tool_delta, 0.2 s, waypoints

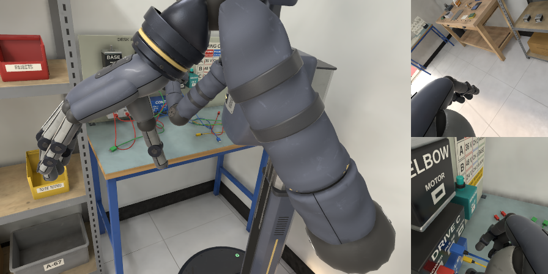R -123 428 1459, -30 83 46, 84 0 54, 16, tips 15 25 124, 15 69 126, 6 43 74, -10 40 66, -21 39 60. L -98 185 277, 0 100 0, 99 0 13, 96, tips 15 12 123, 21 -106 124, 4 -106 125, -13 -107 122, -28 -104 102. Base. Camera 666, 4 46 89, 100 -9 0

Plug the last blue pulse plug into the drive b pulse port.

R503509502498500502501t500500500i500500500m500500500r500500499l500500500 L500501500 B487500515
